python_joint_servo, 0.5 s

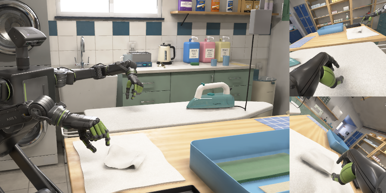R joints 79 45 -57 61 84 -44 -19, 721 -320 77, 45 13 -88, 81 37 46, 20, tips 15 22 125, 15 72 125, 6 43 74, -10 40 66, -22 39 59. L joints 80 80 -66 98 119 -60 -2, 469 323 70, -5 -45 -89, -91 38 -14, 17, tips 15 -24 124, 15 -69 125, 6 -43 74, -10 -40 66, -21 -39 60. Torso joints 280. Camera 1248 -1046 462, -44 87 -24, 89 45 1
right.servo_j([1.372, 0.783, -0.988, 1.061, 1.466, -0.770, -0.330])
right.gripper.move(0.020)
right.move_thumb(0.015, 0.022, 0.125)
right.move_index(0.015, 0.072, 0.125)
right.move_middle(0.006, 0.043, 0.074)
right.move_ring(-0.010, 0.040, 0.066)
right.move_little(-0.022, 0.039, 0.059)
left.servo_j([1.391, 1.404, -1.155, 1.715, 2.069, -1.051, -0.040])
left.gripper.move(0.017)
left.move_thumb(0.015, -0.024, 0.124)
left.move_index(0.015, -0.069, 0.125)
left.move_middle(0.006, -0.043, 0.074)
left.move_ring(-0.010, -0.040, 0.066)
left.move_little(-0.021, -0.039, 0.060)
torso.move(0.280)

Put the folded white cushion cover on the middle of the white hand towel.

right.servo_j([1.546, 0.634, -0.997, 0.767, 1.513, -1.041, -0.273])
right.move_index(0.015, 0.071, 0.126)
right.move_little(-0.021, 0.039, 0.058)
left.servo_j([1.391, 1.404, -1.155, 1.716, 2.069, -1.051, -0.039])
left.move_index(0.015, -0.070, 0.125)
left.move_ring(-0.010, -0.041, 0.065)
left.move_little(-0.021, -0.039, 0.059)
